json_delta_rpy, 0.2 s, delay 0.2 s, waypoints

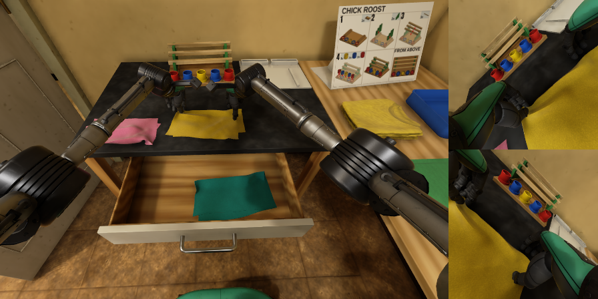R 718 -68 816, 2 0 -100, 99 16 2, 50, tips 14 14 124, 21 80 125, 4 79 125, -13 79 122, -28 82 109. L 721 119 824, 2 0 -100, -99 12 -2, 0, tips 15 -45 122, 20 -57 126, 4 -54 124, -12 -50 121, -27 -51 110. Base. Head -3 42. Camera 141 -4 1280, 64 -4 -76, -5 -100 1

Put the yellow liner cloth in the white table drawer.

{"right": {"position": {"x": 3.0, "y": -5.4, "z": -2.3}, "rotation": {"roll": 0.0, "pitch": -0.2, "yaw": -0.5}, "grip": 0.27, "thumb": {"thumb_x": 0.3, "thumb_y": 12.4, "thumb_z": 0.2}, "index": {"index_x": 0.0, "index_y": -13.0, "index_z": 0.0}, "middle": {"middle_x": 0.0, "middle_y": -13.3, "middle_z": 0.0}, "ring": {"ring_x": 0.0, "ring_y": -13.2, "ring_z": 0.0}, "little": {"little_x": 0.0, "little_y": -13.4, "little_z": 0.0}}, "left": {"position": {"x": 0.3, "y": -0.1, "z": 0.2}, "rotation": {"roll": 0.0, "pitch": 0.2, "yaw": 0.1}, "thumb": {"thumb_x": 3.1, "thumb_y": -21.9, "thumb_z": -11.1}, "index": {"index_x": -0.6, "index_y": 19.2, "index_z": -8.1}, "middle": {"middle_x": 0.0, "middle_y": 4.5, "middle_z": -2.4}, "ring": {"ring_x": 0.0, "ring_y": -0.8, "ring_z": 0.0}, "little": {"little_x": -0.1, "little_y": 0.1, "little_z": 0.0}}, "base": {"forward": 0.3, "left": -0.3, "turn_left": 0.0}, "head": {"pan": -0.4, "tilt": -0.1}}
